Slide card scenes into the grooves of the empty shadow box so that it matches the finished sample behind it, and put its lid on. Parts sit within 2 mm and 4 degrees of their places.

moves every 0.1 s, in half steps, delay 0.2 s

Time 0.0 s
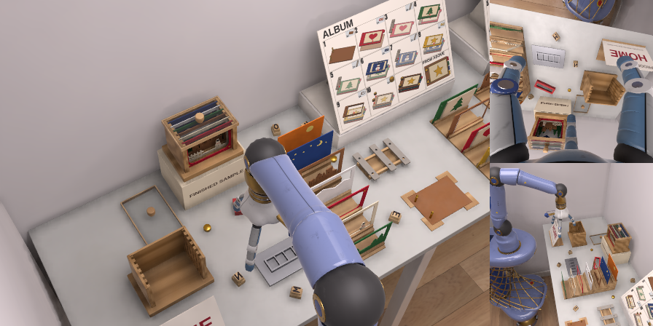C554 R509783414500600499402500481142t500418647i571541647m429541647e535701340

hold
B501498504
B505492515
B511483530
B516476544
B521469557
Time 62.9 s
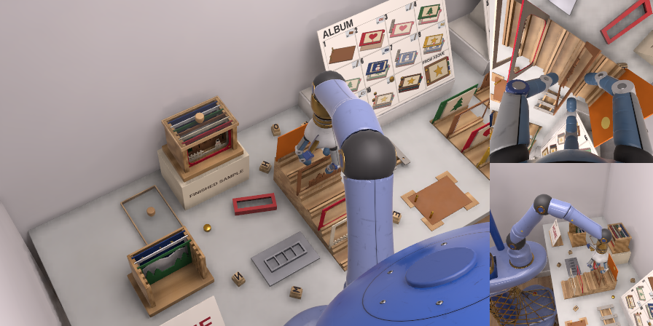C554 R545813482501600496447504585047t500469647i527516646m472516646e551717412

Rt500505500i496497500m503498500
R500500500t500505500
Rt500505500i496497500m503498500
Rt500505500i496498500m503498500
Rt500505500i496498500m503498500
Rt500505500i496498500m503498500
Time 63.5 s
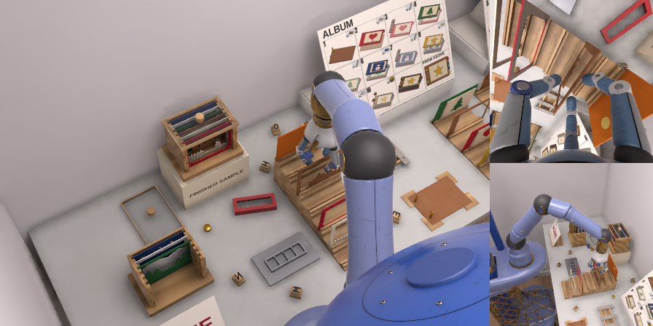C554 R545813482501600496447504585037t500475647i523513646m476514646e551717412

Rt500505500i496498500m503498500
Rt500505500i496498500m503498500
Rt500505500i496498500m503498500
Rt500505500i496498500m503498500
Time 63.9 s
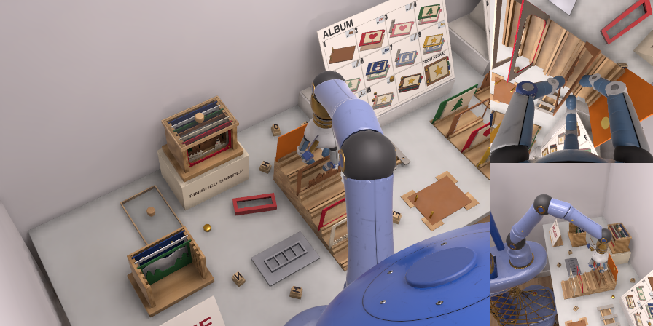C554 R545813482501600496447504585027t500481647i519511646m479512646e551717412

Rt500505500i496497500m503498500
Rt500505500i496497500m504498500
Rt500505500i496497500
Rt500505500i496498500m504498500
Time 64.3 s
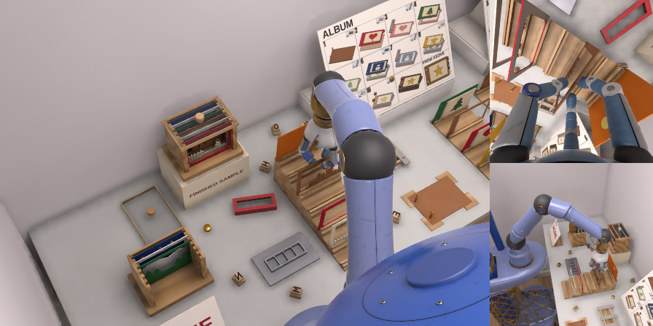C554 R545813482501600496447504585017t500487647i514508647m482510646e551717412

Rt500505500i496498500m504498500
Rt500500499i499500500
Rt500499499i500500499m504498500
Rm504497500
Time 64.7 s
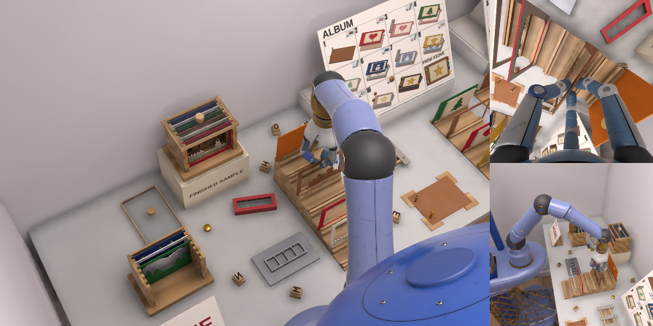C554 R545813482501600496447504585008t500492647i511507647m486508646e551717412

Rm504497500
Rm504497500
Rt500503499i497497499m503498498
Rt500509496i491494495m508495494
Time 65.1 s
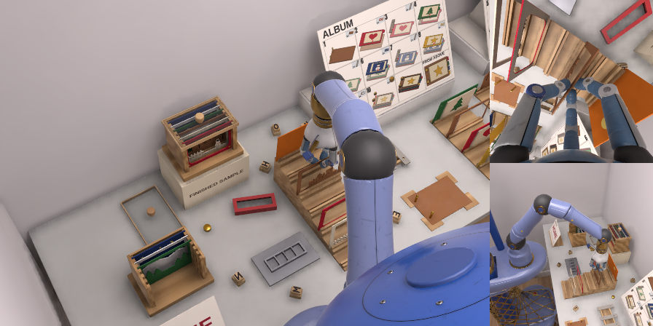C554 R545813482501600496447504585007t500490647i511507646m490506647e551717412

Rt500513493i485491491m513492490
hold
Rt500512494i488492492m512491492
hold
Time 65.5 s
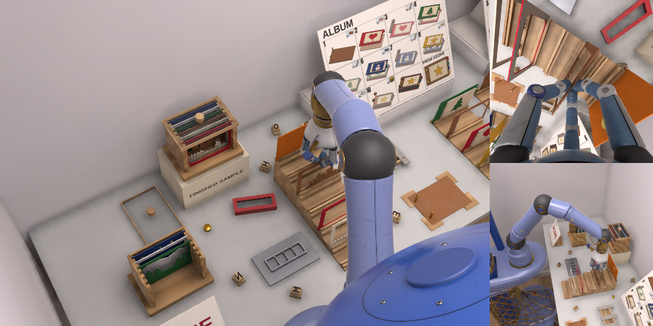C554 R545813482501600496447504585000t500492646i506505644m494505644e551717412

R500498500
R500494500
R500486500
R500474500
R500462500
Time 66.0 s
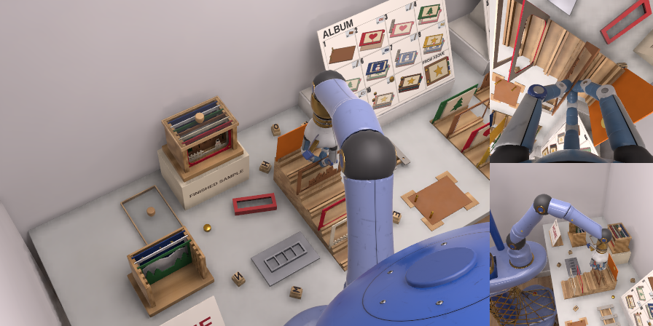C554 R545812482502600496447504585000t500492646i506505644m494505645e551717411

R501448498
R499436497
R487426489
R468428478
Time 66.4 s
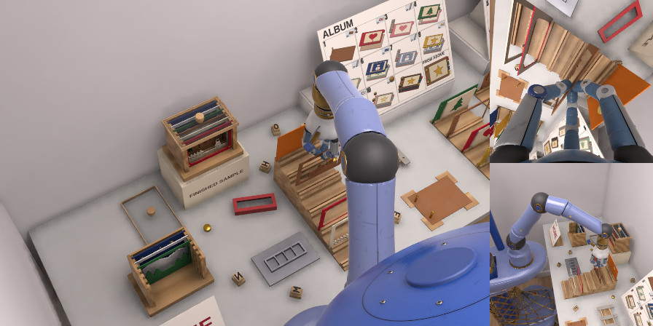C554 R545801482501600497447504585000t500492646i506505644m494505644e551714408

R444448465
R425470454
R415486446
R413496441501498498500
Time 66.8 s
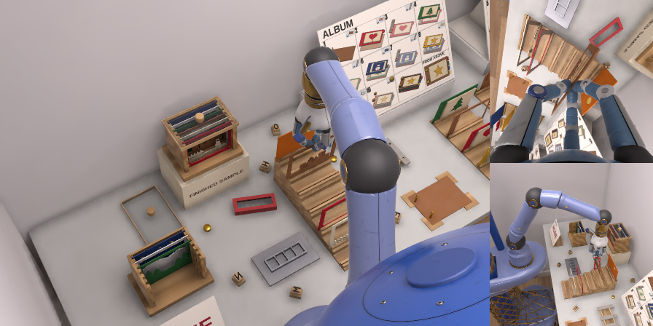C554 R534790475502600497447504585000t500492646i506505644m494505644e549710400

R415500440
R416502438
R415500440
R414498442500500500500
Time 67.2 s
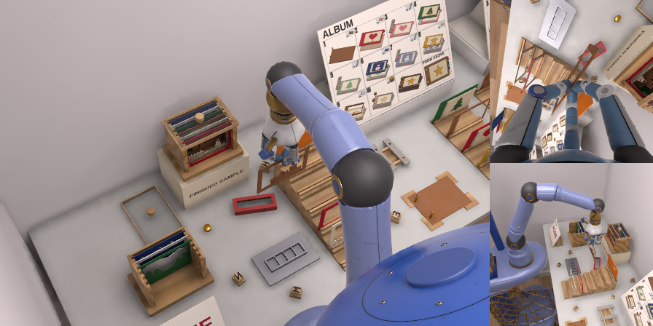C554 R516790462503600498446504584000t500492646i506505644m494505644e545707393

R414498442
R415500440500498500500
R413500439501498498500
R413502441
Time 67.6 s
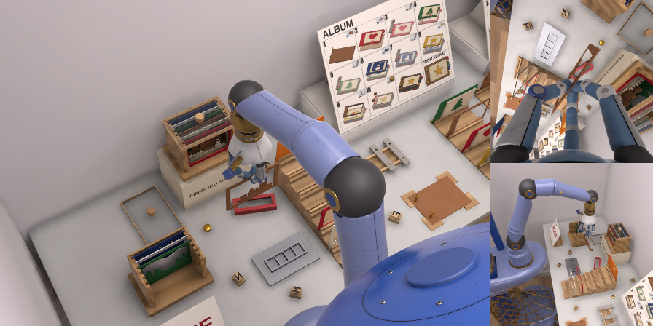C554 R497790449503600498446503584000t500492646i506505644m494505644e541706388

R412502443
R414500444500498500500
R414502442
R415502440
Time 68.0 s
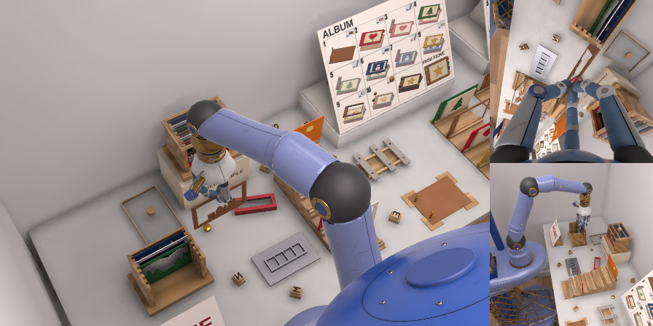C554 R479790437505600499445504584000t500492646i506505644m494505644e534707387

R419502441500500500500
R422500445
R432506452e466516507
R443516463
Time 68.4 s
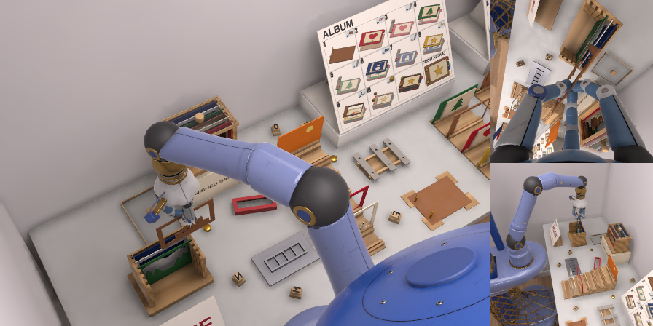C554 R461790425506600499445504583000t500492646i506505644m494505644e526710387

R464526477
R481532487
R493528495
R498518499
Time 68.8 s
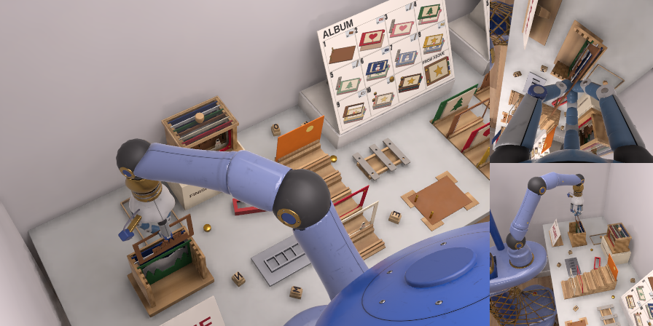C554 R453795419506600499445504583000t500492646i506505644m494505644e520713388

hold
R502502501
hold
hold
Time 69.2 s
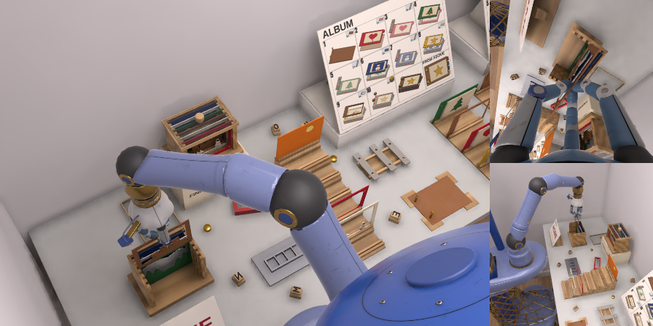C554 R452798419505600499445504583000t500492646i506505644m494505644e520714389

hold
R500500500498500499500
R500500500497500497500
R500502500497500497500
R498502499497500497500
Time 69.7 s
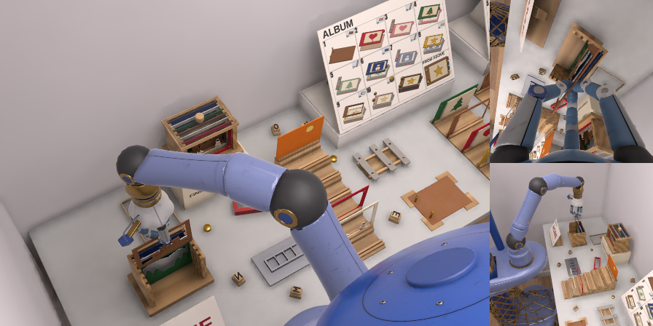C554 R452798419506600498445505583000t500492646i506505644m494505644e519714389

R500500500495500496500
R500500500495500496500
R500502500497500497500
R498502499497500497500
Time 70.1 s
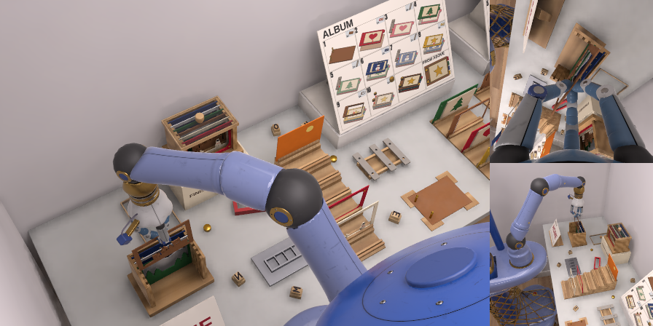C554 R452798419509599495445509583000t500492646i506505644m494505644e518716391

hold
R500500500
hold
hold
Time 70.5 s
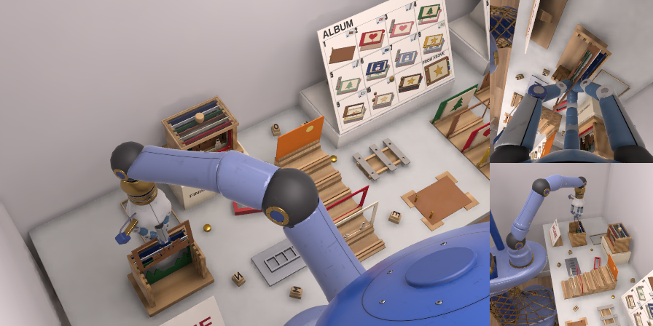C554 R452798419510599493445511583000t500492646i506505644m494505644e517717391

hold
R500500500
R500502500
R500504500
R502506501
R502506501
hold
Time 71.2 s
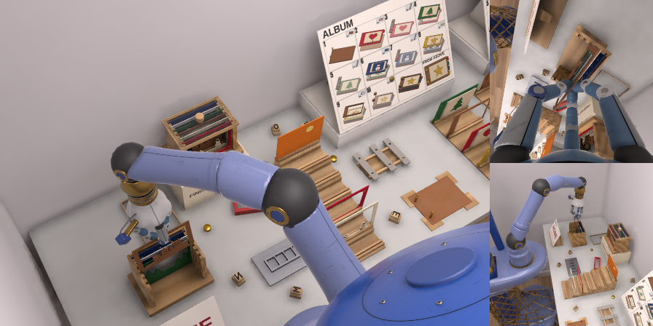C554 R452799419510599493445511583000t500492646i506505644m494505644e517717391

R498502499
R498502499
R498504499
R499504497
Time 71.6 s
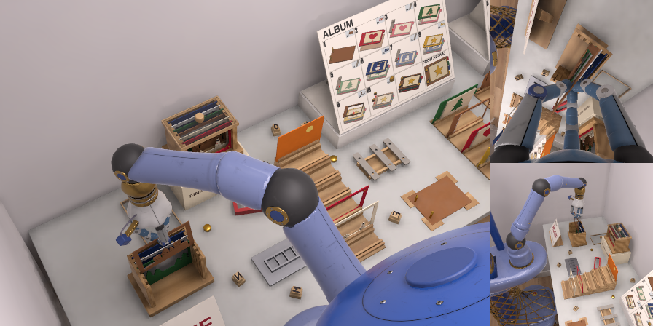C554 R452800419510599493445511583000t500492646i506505644m494505644e516717392

R499502497499500502500
R500502500
R500504500
R499504502
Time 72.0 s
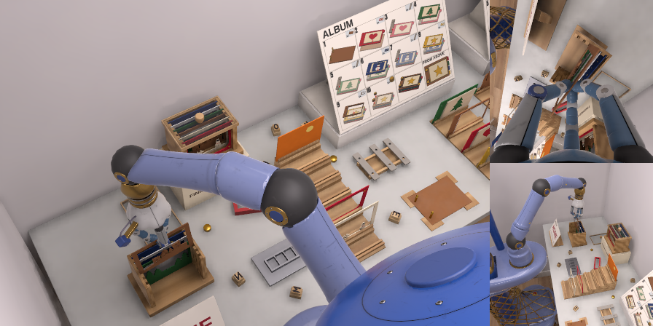C554 R452801418509599493445511583000t500492646i506505644m494505644e516717392

R500504500
R502504501499500502500
R504506501
R506508502497500503500
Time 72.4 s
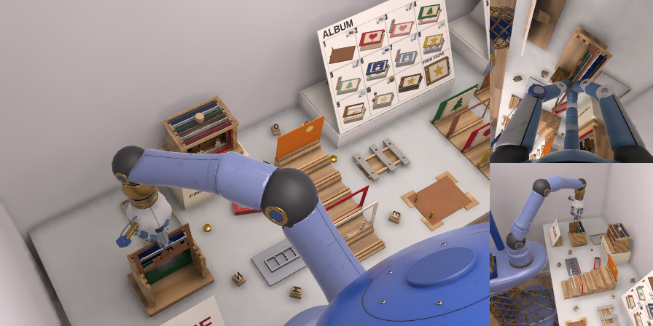C554 R452802419509599493445511583000t500492646i506505644m494505644e516717392

R504510501497500503500
R504510501499500504500
R503510503499500504500
R505510504497500503500
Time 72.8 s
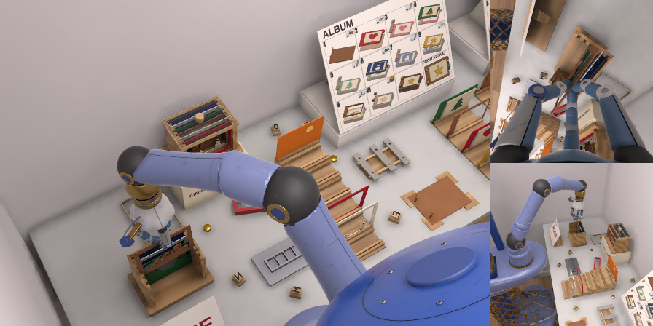C554 R453804419507599491445511583000t500492646i506505644m494505644e517717392

R504512501497500503500
R503510499
R500510500
R500510500
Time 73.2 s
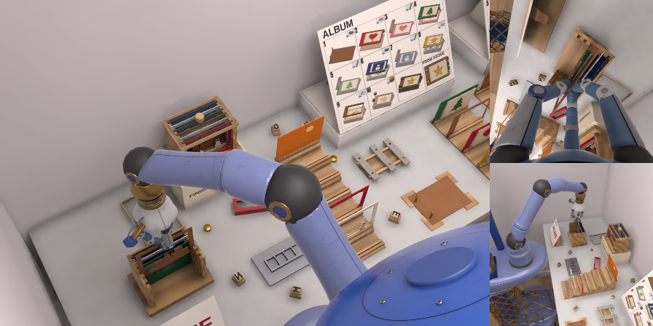C554 R453806419505599490445511583000t500492646i506505644m494505644e518717393

R500512500
R500510500
R500510500
R500510500
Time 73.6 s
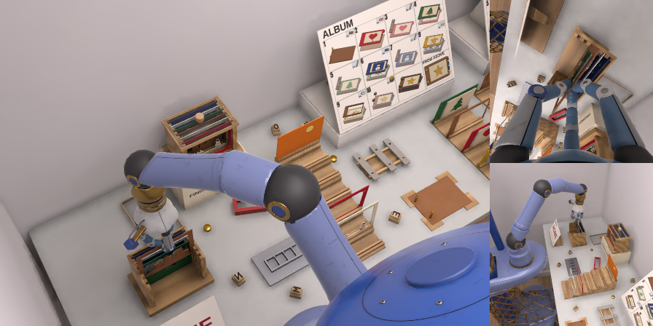C554 R453809419505599490445511583000t500492646i506505644m494505644e518717394

R500510500
R499510502
R499512502
R500512500t500512493
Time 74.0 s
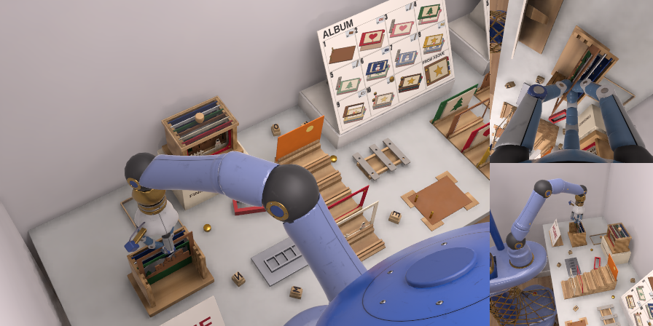C554 R453811419505599490445511583000t500492646i506505644m494505644e517718394

R500510500
R502510501
R502512501
R501512498
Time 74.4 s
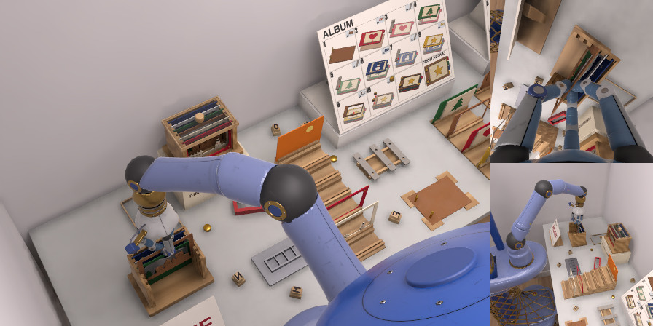C554 R453813419505599490445511583000t500492646i506505644m494505644e516719395

R501510498
R500510500
R500510500
R498510499
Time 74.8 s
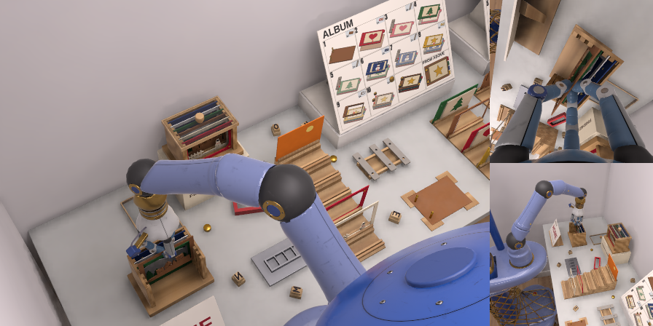C554 R453816419505599490445511583000t500492646i506505644m494505644e516719395

R500510500
R500510500
R501510498
R501510498
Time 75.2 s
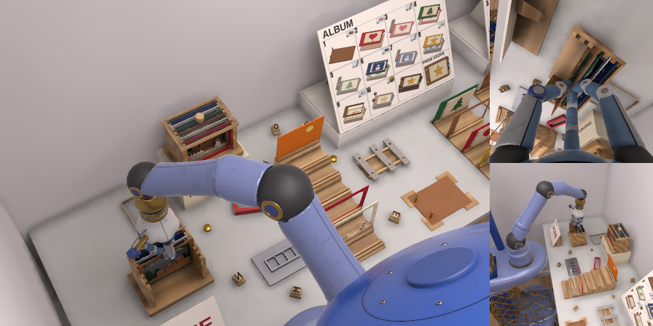C554 R453818419505599490445511583000t500492646i506505644m494505644e515720396

R500510500
R502508501
hold
hold
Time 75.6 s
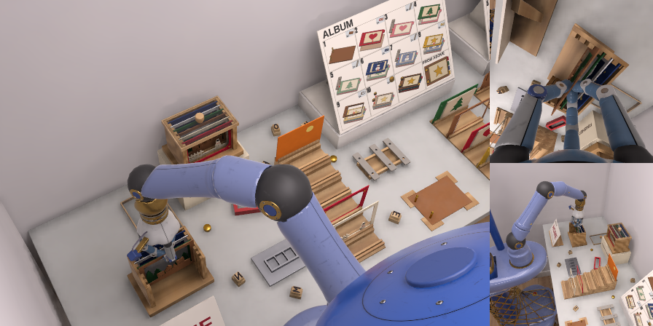C554 R453820419505599490445511583000t500492646i506505644m494505644e514720396

R501500498t500510494i490493493m510492493
Rt500505497i495497497m505496497
Rt500499500i501500500m499500500
Rt500499500
Rt500498500i502500500m499500500
Rt500498500i502501500m498500500
Rt500497500i502501500m497501500
R500500500t500498500i502501500
Ri502500500
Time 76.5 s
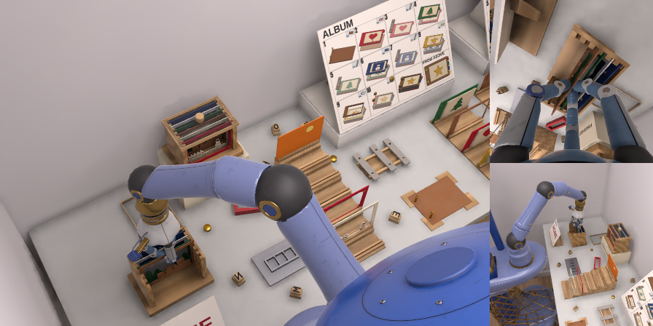C554 R453820419505599490445511583005t500490646i508507644m493507645e514720396

Rm498500500
Rm500499500
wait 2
R500496500t500495500i504502500m496502500
R499494502t500493500i507503501m493503501
Ri507503502m492503502
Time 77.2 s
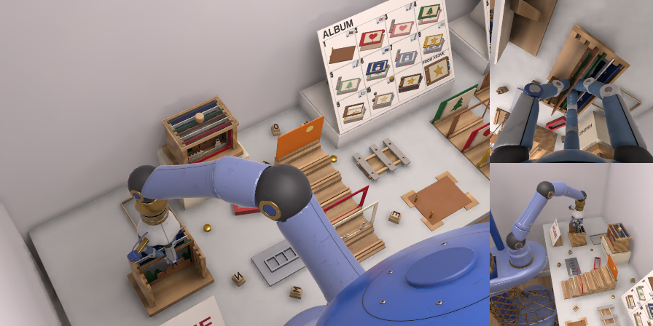C554 R453820419505599490445511583008t500488646i510508644m491507645e514720396

Rt500496501i504501502m495501502
hold
hold
R502494501t500494500i505502500m495503500
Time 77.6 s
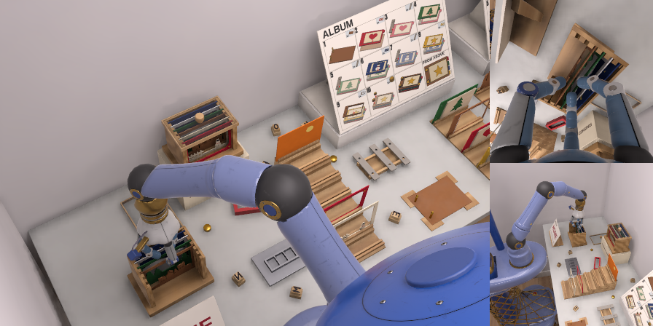C554 R453820419505599490445511583023t500480647i517510646m483510647e514720396

R502484501t500489500i510505500m490506500
R506472502
R511462504
R531460509
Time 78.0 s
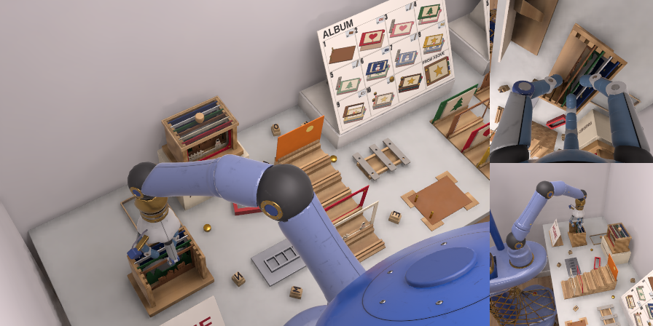C554 R454817420505599490445511583040t500471647i524514646m476514647e516719395

R550464516
R573476522502500501500
R589488525
R597494526
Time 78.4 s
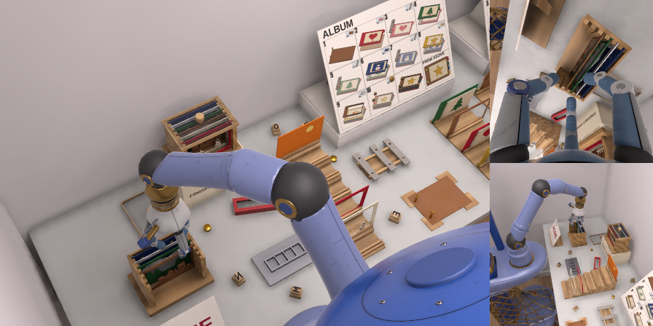C554 R463810423504599490445510583046t500469647i527515647m473516647e524713393

R599498527501502498500
R597500526503502499500
R598500524
R602500523502500501500
